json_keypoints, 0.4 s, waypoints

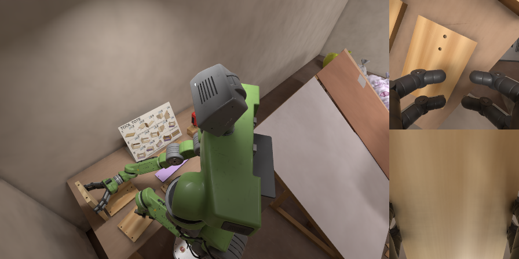R 631 142 184, 51 86 3, -86 51 0, 126, tips 18 -77 144, 18 75 144, -18 76 145, -18 -77 144. L 327 112 116, 14 -6 -99, -99 0 -14, 27, tips 18 25 131, 18 -18 131, -18 -18 131, -18 17 131. Base. Camera 42 391 1158, 13 -66 -74, -97 -23 3
{"right": {"points": [569.7, 39.3, 180.6, 693.8, 105.1, 183.6, 568.2, 179.8, 183.9], "thumb": [17.9, -76.7, 144.2], "index": [18.4, 75.5, 144.4], "middle": [-18.4, 75.7, 144.6], "ring": [-18.4, -76.5, 144.2]}, "left": {"points": [310.0, 118.6, 235.1, 303.5, 112.0, 113.2, 349.8, 112.0, 119.7], "thumb": [18.4, 25.1, 130.7], "index": [18.4, -17.7, 130.7], "middle": [-18.4, -17.9, 130.7], "ring": [-18.4, 17.4, 130.6]}, "base": [0.0, 0.0, 0.000]}

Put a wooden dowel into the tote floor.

{"right": {"points": [569.7, 38.8, 179.0, 691.6, 106.0, 181.8, 570.2, 178.0, 182.1], "thumb": [18.0, -56.2, 150.0], "index": [18.4, 41.4, 151.5], "middle": [-18.4, 36.6, 152.3], "ring": [-18.4, -36.8, 152.2]}, "left": {"points": [304.0, 96.0, 226.5, 301.5, 98.4, 105.1, 333.0, 79.2, 109.8], "thumb": [18.4, 17.5, 130.8], "index": [18.4, -15.3, 130.0], "middle": [-18.4, -16.3, 130.6], "ring": [-18.4, 14.8, 130.0]}, "base": [0.1, 0.0, 0.000]}
